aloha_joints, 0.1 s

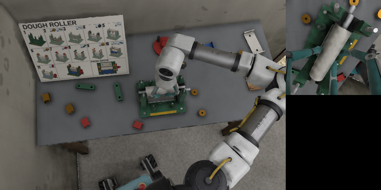R joints 83 76 -88 118 -95 85 63, 394 -308 117, 0 1 -100, -94 35 0, 35, tips 0 -36 201, 15 10 199, -14 10 199. Torso joints 371. Base. Camera 108 -70 1179, 28 -14 -95, -46 -89 0
[1.444, 1.331, -1.534, 2.060, -1.654, 1.478, 1.092, 0.20, 0.000, -0.036, 0.201, 0.015, 0.010, 0.199, -0.014, 0.010, 0.199, 0.371, 0.000, 0.000, 0.000]

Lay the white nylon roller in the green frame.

[1.448, 1.331, -1.530, 2.061, -1.652, 1.483, 1.093, 0.11, 0.000, -0.012, 0.195, 0.008, -0.007, 0.194, -0.006, -0.007, 0.194, 0.371, 0.000, 0.000, 0.000]
